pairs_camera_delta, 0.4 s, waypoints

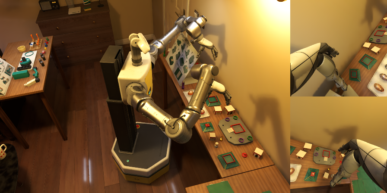R 407 18 1290, 8 73 68, 98 8 -19, 104, tips 9 -10 133, 25 112 135, 7 113 135, -11 113 131. L 432 -277 1589, 8 73 68, -98 -8 19, 104, tips 9 10 133, 25 -112 135, 6 -113 135, -11 -113 131. Base. Camera 1995, -8 -73 -68

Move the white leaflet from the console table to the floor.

R: position x=+0 y=+0 z=+0 | L: position x=-3 y=-14 z=+16 rotation rx=+0.3 ry=-2.4 rz=+0.3 grip=-9 thumb thumb_x=+1 thumb_y=-7 thumb_z=+1 index index_x=+0 index_y=+7 index_z=+1 middle middle_x=+0 middle_y=+7 middle_z=+0 ring ring_x=+0 ring_y=+7 ring_z=+0
